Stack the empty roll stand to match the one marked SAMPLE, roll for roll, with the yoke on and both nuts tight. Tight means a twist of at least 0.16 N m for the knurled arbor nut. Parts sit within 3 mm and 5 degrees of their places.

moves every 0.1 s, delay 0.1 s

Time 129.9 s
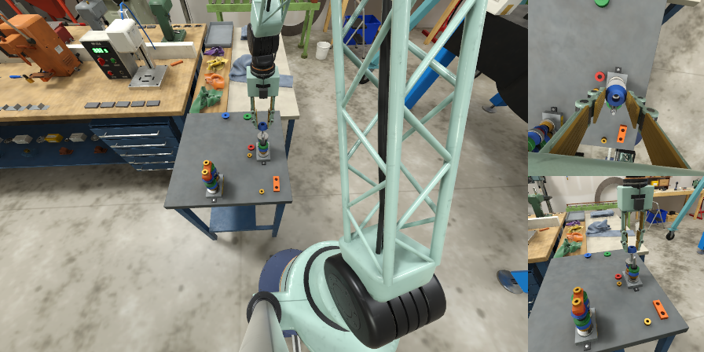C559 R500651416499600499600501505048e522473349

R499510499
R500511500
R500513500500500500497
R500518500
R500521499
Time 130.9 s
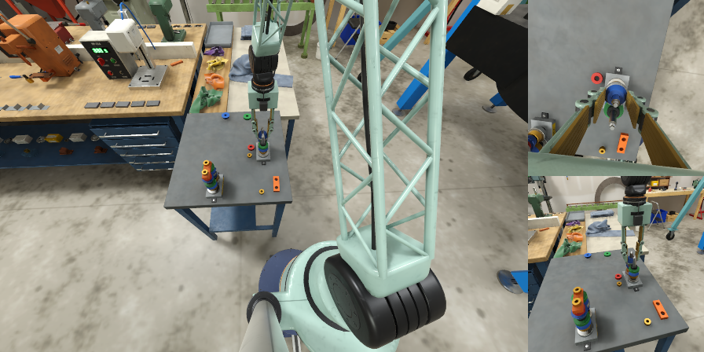C559 R500665415499600498600501505048e520480357

hold
hold
hold
hold
hold
R500492500
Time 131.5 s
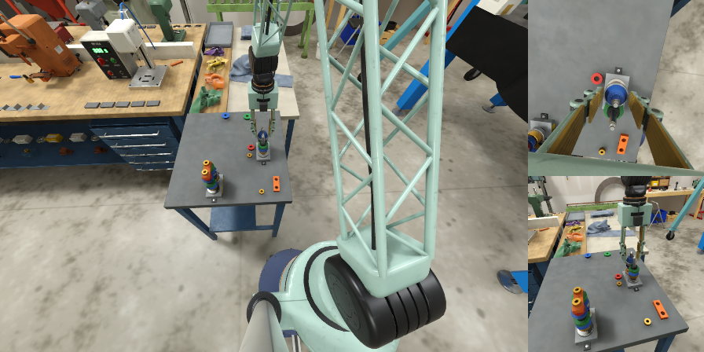C559 R500665415499600499600501505061e520480357

R500483500
R500474500
R499469501
R495470506
R489476512
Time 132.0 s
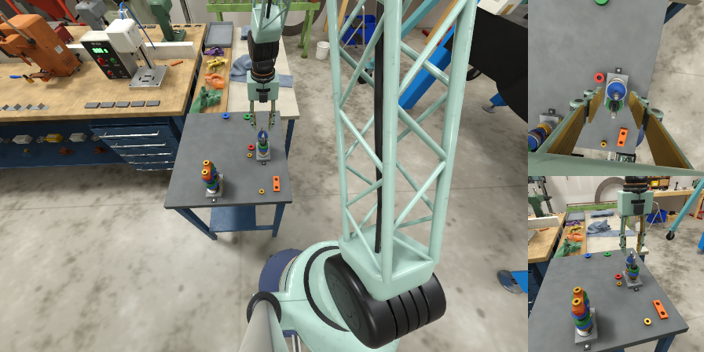C559 R499651417499600500600501505061e522473349

R480489522
R473500530
R469510535
R468516536
R468518536
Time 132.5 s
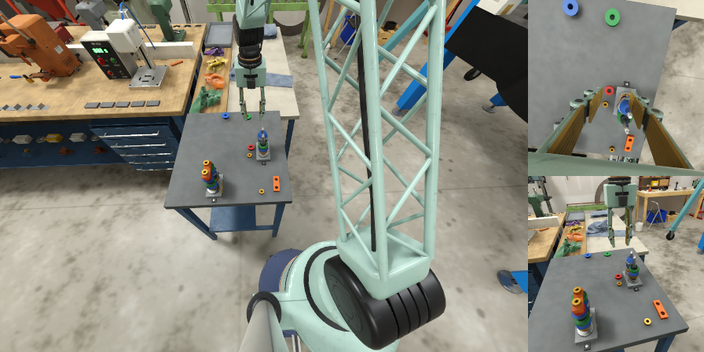C559 R486651432500600498600500505061e514482357

R468519537
R467520537
R467520537503500501500
R467520537
R467519536
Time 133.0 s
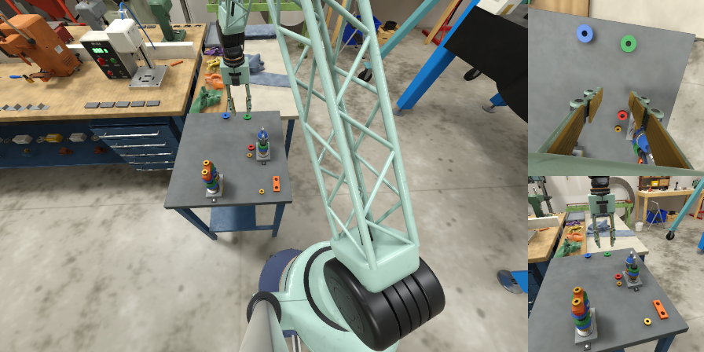C559 R470660451501600497600499505061e505497368

R468520536
R468521536
R468521536
R468522535503500501500
R471522532
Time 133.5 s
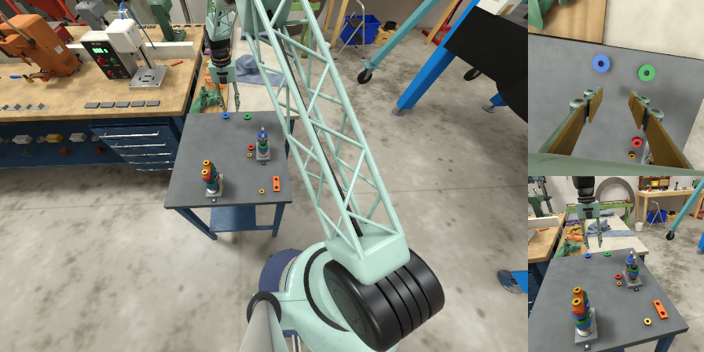C559 R451671472501600497600499504061e492525382

R474521529503500501505
R480520523
R485518516
R491515510
R495511505
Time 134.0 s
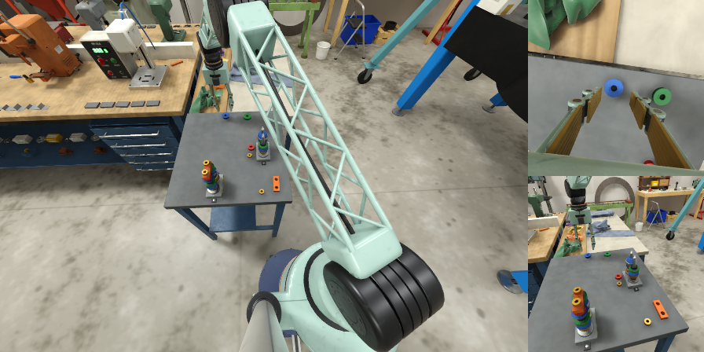C559 R441680483501600498600499504066e487542388

R498506502
hold
hold
R500509501
R499517500
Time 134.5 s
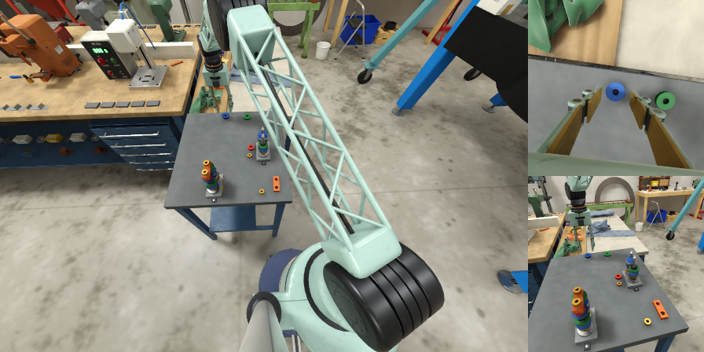C559 R441682484500600500600500504066e486544389

R499521500
R500518500
R500514500
R500509500
R500503500501500501500
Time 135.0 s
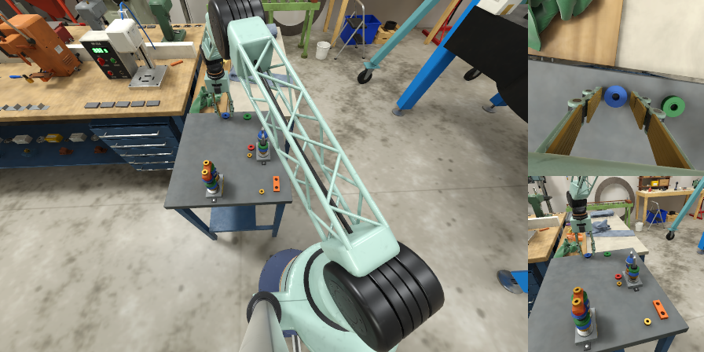C559 R440692484500600500600500504066e485550390

R500502500
hold
hold
hold
R500500500500500500482
hold
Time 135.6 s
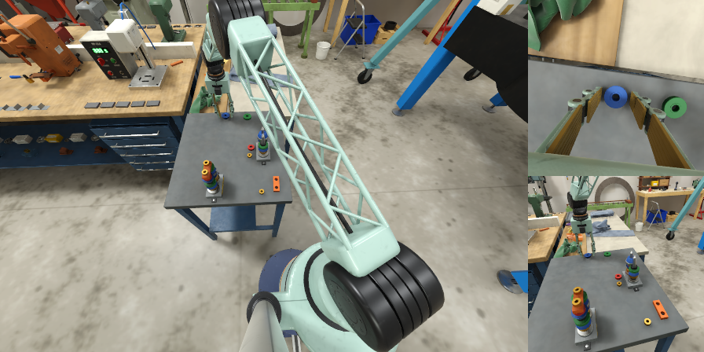C559 R440692484500600500600500504066e485550391

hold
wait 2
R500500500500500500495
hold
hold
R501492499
